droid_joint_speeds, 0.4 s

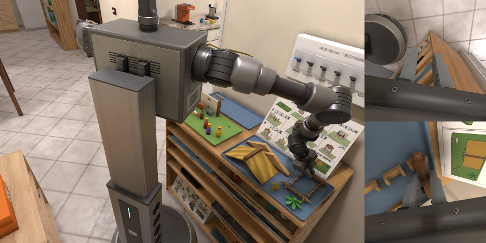R joints 55 73 -114 87 -28 -42 44, 336 -696 34, 17 -54 -82, 80 -41 44, 16. L joints 78 56 -106 110 -67 -15 50, 421 381 133, 0 0 -100, 100 -4 0, 25. Torso joints 934. Base. Camera -609 -432 862, 73 33 -59, 43 -90 4

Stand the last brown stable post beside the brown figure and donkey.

[0.31, 0.31, 0.28, 0.55, -0.57, 0.02, 0.10, 1.00, 0.00, 0.00, 0.00, -0.01, 0.00, 0.00, -0.01, 0.78, 0.000, 0.000, 0.000, 0.000]
